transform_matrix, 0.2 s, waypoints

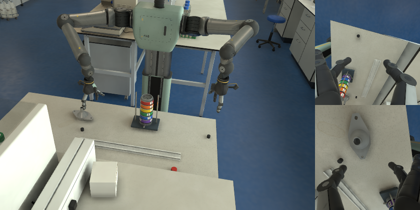R 404 -352 130, -1 0 -100, -95 33 1, 103, tips 0 -62 145, 23 103 129, 0 59 147, -23 102 129. L 484 425 314, -1 -1 -100, 98 19 -1, 79, tips 0 49 145, 23 -102 129, 0 -48 147, -23 -102 129. Base. Camera 1762 244 1162, -81 -10 -58, -17 98 7
right matrix: -0.326 -0.945 -0.007 0.404 -0.945 0.326 -0.003 -0.352 0.005 0.006 -1.000 0.130; gripper: 0.103; thumb: 0.000 -0.062 0.145; index: 0.023 0.103 0.129; middle: 0.000 0.059 0.147; ring: -0.023 0.102 0.129
left matrix: -0.188 0.982 -0.005 0.484 0.982 0.188 -0.010 0.425 -0.009 -0.007 -1.000 0.314; gripper: 0.079; thumb: 0.000 0.049 0.145; index: 0.023 -0.102 0.129; middle: 0.000 -0.048 0.147; ring: -0.023 -0.102 0.129
base: 0.000 0.000 0.000

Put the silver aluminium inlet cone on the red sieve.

right matrix: -0.301 -0.954 -0.001 0.407 -0.954 0.301 -0.010 -0.394 0.010 -0.002 -1.000 0.105; gripper: 0.104; index: 0.023 0.102 0.130; middle: 0.000 0.060 0.147; ring: -0.023 0.102 0.130
left matrix: -0.188 0.982 -0.006 0.484 0.982 0.188 -0.010 0.425 -0.009 -0.008 -1.000 0.313; gripper: 0.080; thumb: 0.000 0.050 0.145; index: 0.023 -0.102 0.130; ring: -0.023 -0.102 0.130
